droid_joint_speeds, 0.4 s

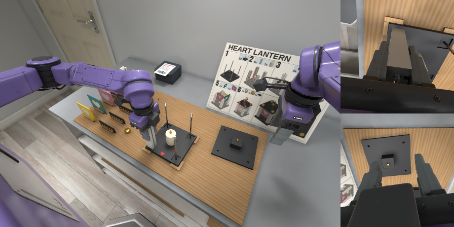R joints 113 53 62 83 74 99 -106, 566 -346 191, 0 0 -100, -98 -19 0, 55. L joints 74 24 96 107 38 114 134, 415 11 107, 0 0 -100, 100 1 0, 30. Torso joints 779. Base. Camera 173 -265 580, 55 41 -73, 55 -83 -5

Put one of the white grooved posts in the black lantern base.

[0.00, 0.00, 0.00, 0.01, 0.00, 0.00, 0.00, 0.41, 0.00, 0.00, 0.00, 0.00, 0.01, 0.00, 0.00, 0.50, 0.000, 0.000, 0.000, 0.000]
